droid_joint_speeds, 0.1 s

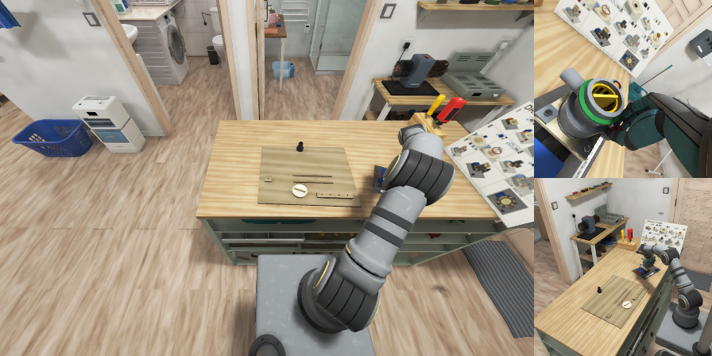R joints 36 45 0 71 -41 62 95, 439 -395 103, 0 1 -100, -37 -93 -1, 6, tips 13 30 104, 20 50 105, 5 49 105. Torso joints 591. Base. Head 0 53. Camera 14 158 675, 60 0 -80, 0 -100 0

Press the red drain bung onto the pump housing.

[-0.01, -0.01, -0.01, 0.04, -0.01, -0.02, 0.02, 1.00, -0.010, -0.028, 0.018, 0.000, 0.000, 0.000, 0.000, 0.000, 0.000, 0.000, 0.000, 0.000, 0.00, 0.00, 0.00]
